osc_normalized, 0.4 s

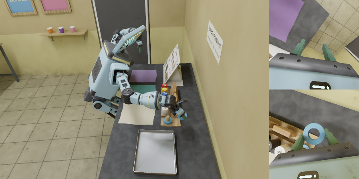R 412 -757 104, 50 11 -86, 22 -98 0, 66. L 402 301 183, 0 0 -100, 0 100 0, 60. Base. Camera -111 -1704 1112, 16 80 -58, 96 -26 -9

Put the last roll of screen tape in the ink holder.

[-0.202, 0.162, 0.062, 0.000, 0.007, 0.393, -0.02, 0.000, 0.000, 0.000, 0.000, 0.000, 0.000, -0.09, 0.000, 0.000, 0.000]
